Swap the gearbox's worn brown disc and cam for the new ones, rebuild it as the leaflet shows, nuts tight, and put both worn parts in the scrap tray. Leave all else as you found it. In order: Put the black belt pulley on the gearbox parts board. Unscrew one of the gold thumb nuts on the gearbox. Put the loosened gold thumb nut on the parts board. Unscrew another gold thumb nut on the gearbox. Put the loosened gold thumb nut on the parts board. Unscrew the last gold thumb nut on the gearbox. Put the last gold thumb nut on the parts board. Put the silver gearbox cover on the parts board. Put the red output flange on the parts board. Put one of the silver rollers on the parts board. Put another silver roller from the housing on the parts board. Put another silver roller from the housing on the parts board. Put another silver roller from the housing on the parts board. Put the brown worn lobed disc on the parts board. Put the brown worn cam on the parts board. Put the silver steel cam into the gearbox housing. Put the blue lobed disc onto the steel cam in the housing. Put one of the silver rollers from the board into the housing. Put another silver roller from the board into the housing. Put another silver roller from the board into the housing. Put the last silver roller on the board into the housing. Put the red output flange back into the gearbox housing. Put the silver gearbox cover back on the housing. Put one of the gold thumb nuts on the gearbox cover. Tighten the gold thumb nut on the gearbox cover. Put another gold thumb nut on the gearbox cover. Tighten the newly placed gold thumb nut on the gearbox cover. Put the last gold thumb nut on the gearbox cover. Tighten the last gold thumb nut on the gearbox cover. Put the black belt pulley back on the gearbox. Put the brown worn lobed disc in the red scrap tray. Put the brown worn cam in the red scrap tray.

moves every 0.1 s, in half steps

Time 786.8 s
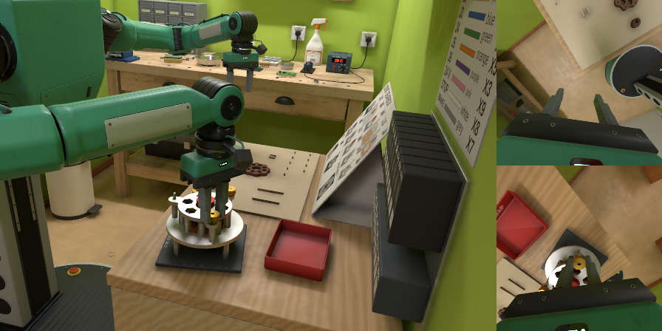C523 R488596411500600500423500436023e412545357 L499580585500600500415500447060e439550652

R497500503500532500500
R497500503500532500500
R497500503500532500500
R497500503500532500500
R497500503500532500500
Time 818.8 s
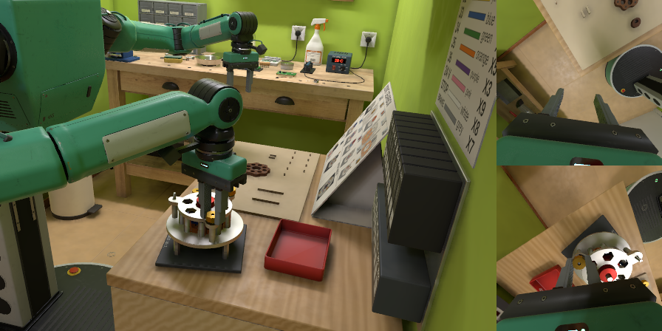C523 R488597411501600501425500566024e411556359 L499580586500600500415500447060e439550652

R497498499500582500500
R497498499500582500500
R497498499500582500500
R498498501502582499500
R498498501502582499500
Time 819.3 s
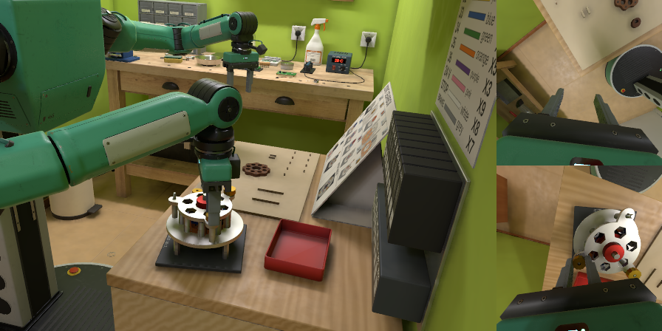C523 R488597411502600500490500600024e411558359 L499580586500600500415500447060e439550652

R498498501502582499500
R497498499502582499500
R497498499502582499500
R497498499500580500500
R498498501500580500500
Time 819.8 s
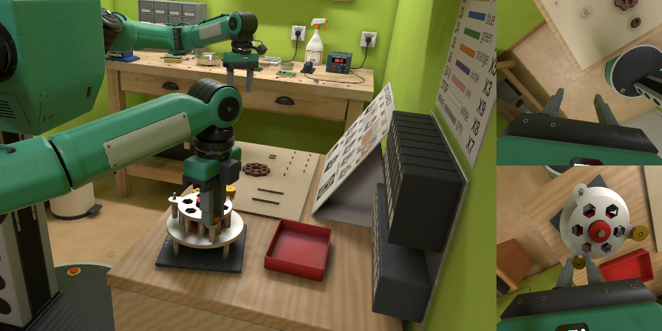C523 R488597411501600499560500580024e412560360 L499580586500600500415500447060e439550652

R498498501502582499500
R498498501502582499500
R498498501500582500500
R498498501500582500500
R497498499502582499500
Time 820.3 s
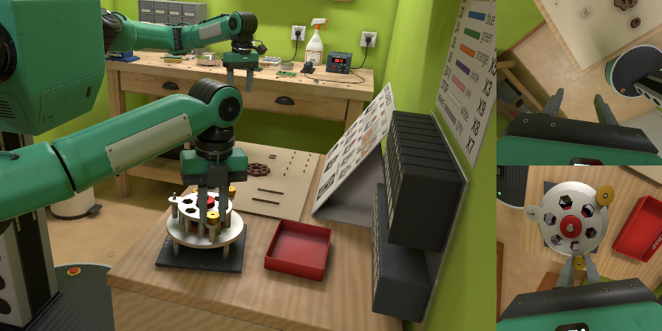C523 R488597411501600499599500517024e412563361 L499580585500600500415500447060e439550652

R497498499502582499500
R497498499500582500500
R497498499500564500500
R497498499500532500500
hold
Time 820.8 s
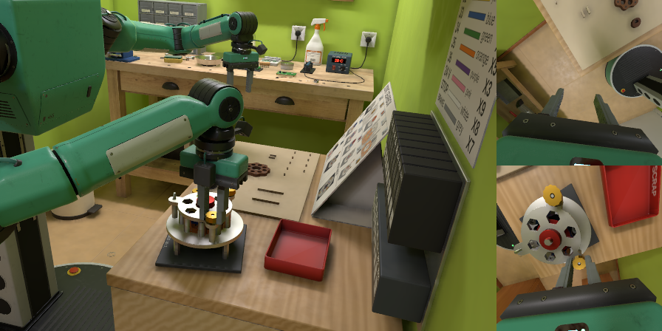C523 R488597411500600499591499460024e412565362 L499580586500600500415500447060e439550652

hold
R497498499500500500514
hold
hold
hold
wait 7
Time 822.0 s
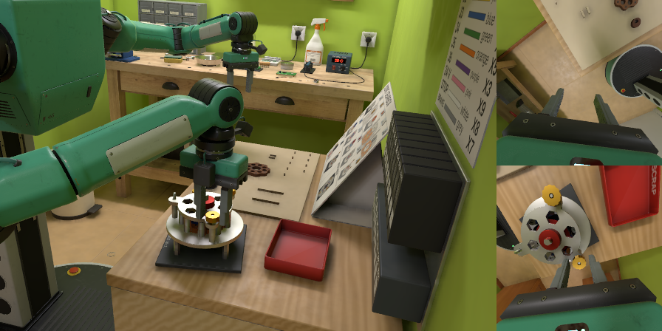C523 R488597411500600499591499459038e412565362 L499580586500600500415500447060e439550652

R498498501500486500500
R498498501500462500500
R498500501500444500500
R497498499500436500500
R499498498499436498500
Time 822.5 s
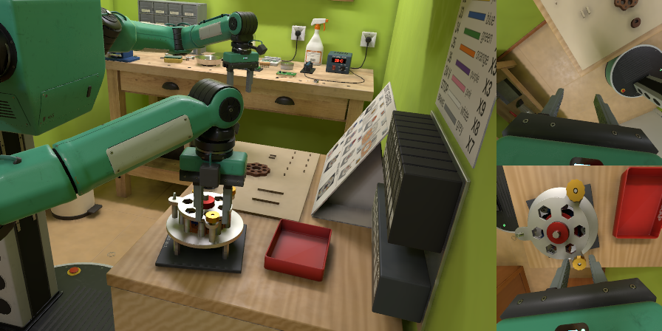C523 R488597411500600499600500494038e412564362 L499580586500600500415500447060e439550652

R499498498499438498500
R498500501500438500500
R498498501500436500500
R497498499500436500500
R497498499500438500500
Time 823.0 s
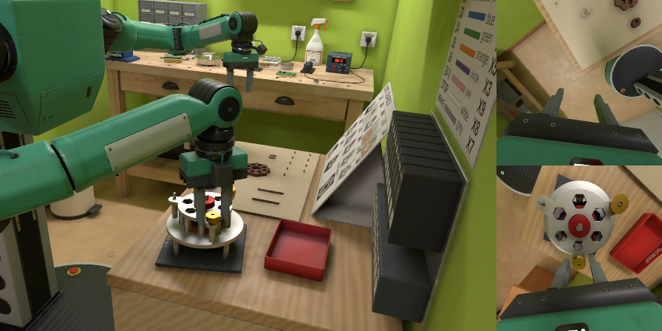C523 R488597411501600499587500550038e412562361 L499580586500600500415500447060e439550652

R498498501500438500500
R498498501500436500500
R497498499500436500500
R497498499500438500500
R498498501502438499500
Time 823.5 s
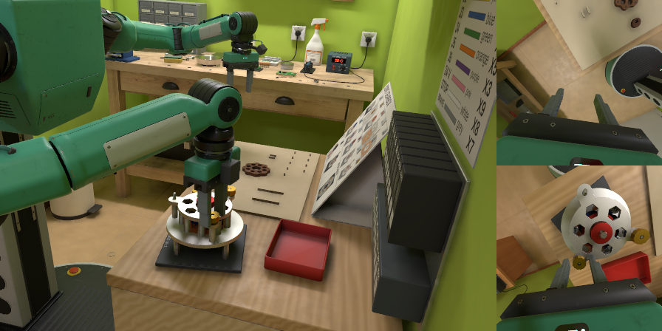C523 R488597411501600500545500589038e412560360 L499580586500600500415500447060e439550652

R498498501502436499500
R497498499499436498500
R497498499499438498500
R497498499500438500500
R497500499500436500500
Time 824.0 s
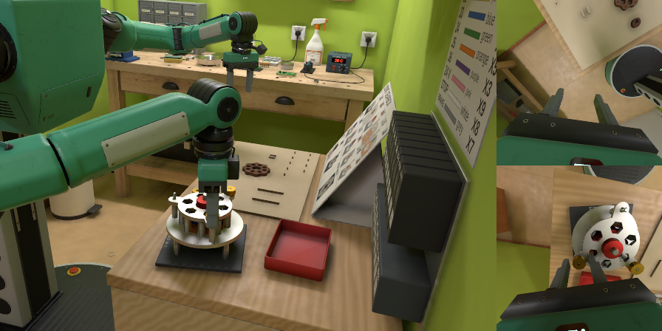C523 R488597411502600501489500599038e411558359 L499580586500600500415500447060e439550652

R498500501500436500500
R498498501500438500500
R499498498500438500500
R499498498500436500500
R497498499500436500500
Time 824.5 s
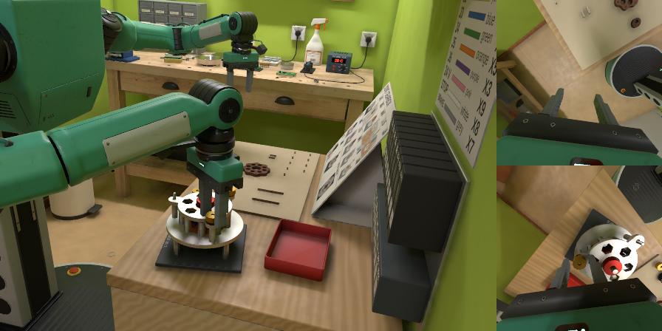C523 R488597411501600501436500577038e411557359 L499580586500600500415500447060e439550652

R496498501499438498500
R496498499499438498500
R497498499500450500500
hold
R498500501500494500500
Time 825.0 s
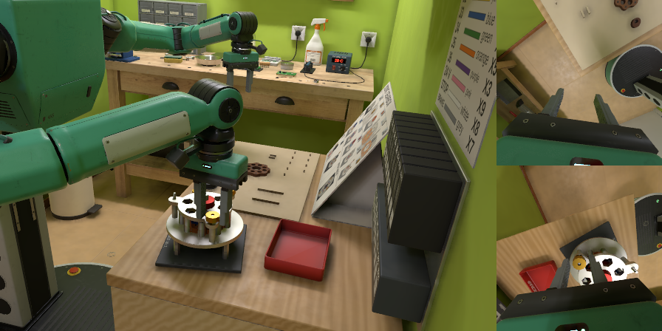C523 R488597411501600501409500541038e411556359 L499580586500600500415500447060e439550652

hold
hold
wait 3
R498498501500500500496
hold
R498498501500500500496
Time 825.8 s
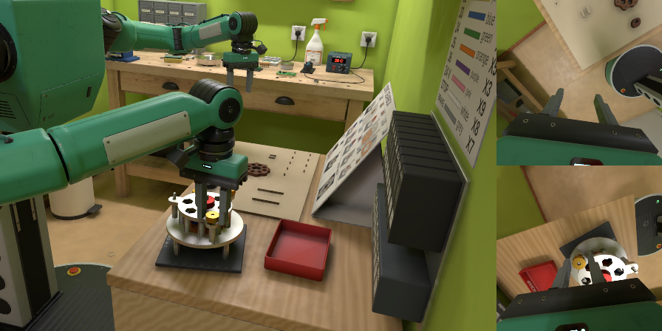C523 R488597412501600501409500541032e411556359 L499580586500600500415500447060e439550652

R497498499500500500496
R497498499500500500496
R499498498500500500496
R499498498500500500496
R498498501500500500496
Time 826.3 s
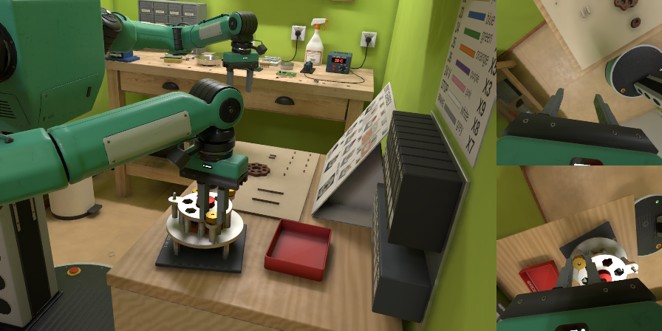C523 R488597411500600501409500541024e412556359 L499580586500600500415500447060e439550652

R497498499500500500496
hold
R497498499500500500496
hold
hold
hold
R498498501502500499505
hold
hold
R497498499500500500500
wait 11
R497498499500518500500
R497498499500550500500
R497498499500574500500
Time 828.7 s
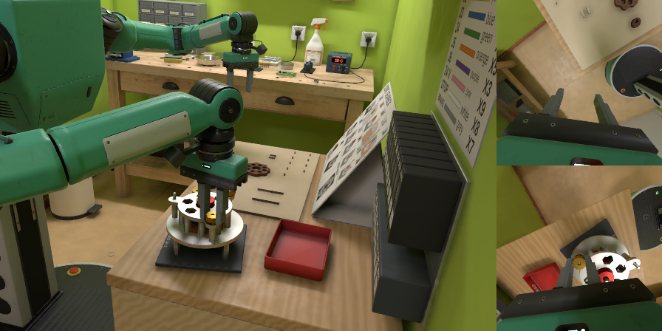C523 R488597411501600501416500555023e411556359 L499580586500600500415500447060e439550652

R497498499500580500500
R497498499500580500500
R497498499500582500500
R497498499500582500500
R497498499500582500500
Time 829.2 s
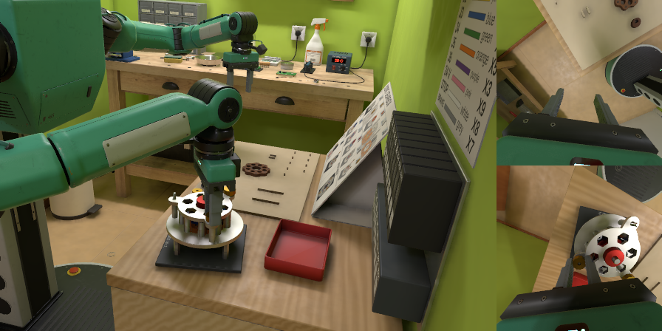C523 R488597411501600501476500597023e411559359 L499580586500600500415500447060e439550652

R497498499500582500500
R497498499500582500500
R497498499500582500500
R497498499500580500500
R497498499502580499500
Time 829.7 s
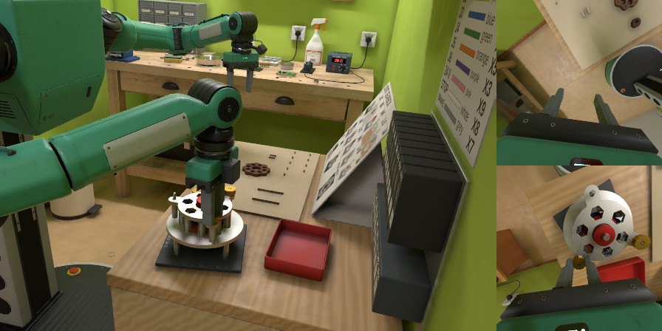C523 R488597411501600500548500588023e412561360 L499580586500600500415500447060e439550652

R498498501502582499500
R498498501500582500500
R498498501500582500500
R498498501502582499500
R497498499502582499500
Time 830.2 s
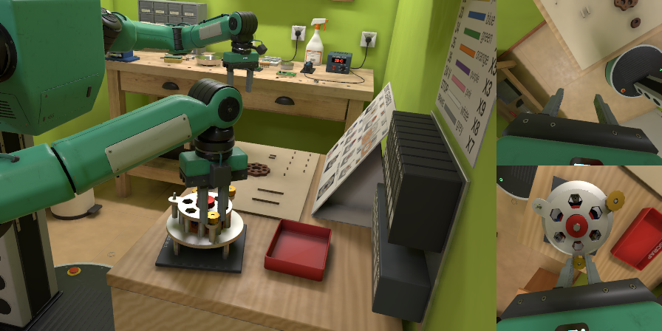C523 R488597411501600499595499531023e412564362 L499580585500600500415500447060e439550652

R497498499500582500500
R497498499500582500500
R498498501502580499500
R498498501502562499500
R498498501500532500500
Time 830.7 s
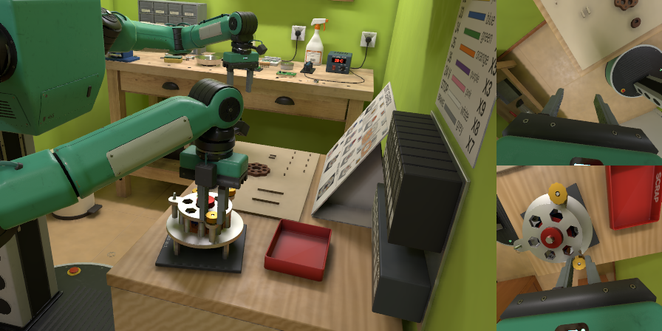C523 R488597411500600499593499463023e412567363 L499580586500600500415500447060e439550652

hold
hold
R498498501500500500515
R498498501500500500513
hold
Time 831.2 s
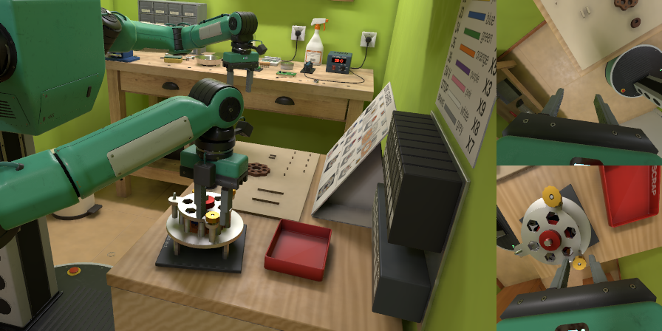C523 R488597411500600499591500459036e413567363 L499580586500600500415500447060e439550652

hold
hold
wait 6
R497498499500486500500
R497498499500462500500
R497498499500444500500
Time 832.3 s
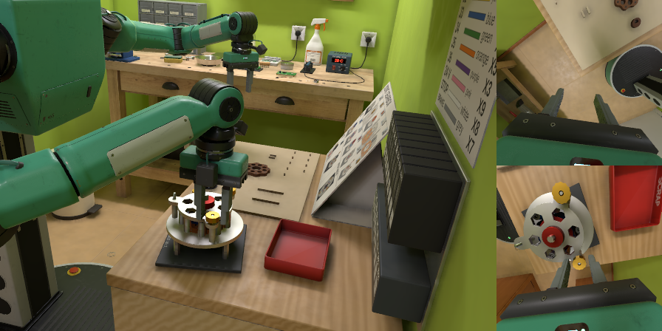C523 R488597411500600499597500476036e413566363 L499580586500600500415500447060e439550652

R497498499499436498500
R497500499499436498500
R497500499500438500500
R500498500500438500500
R500498500500436500500
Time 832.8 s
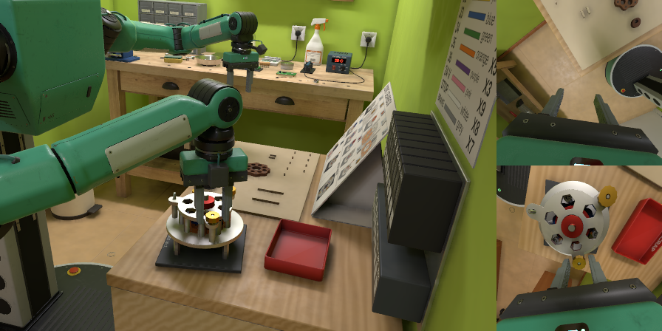C523 R488597411501600499596499528036e412564362 L499580586500600500415500447060e439550652

R498498501500436500500
R497498499500436500500
R497498499500438500500
R497498499500438500500
R497498499500436500500
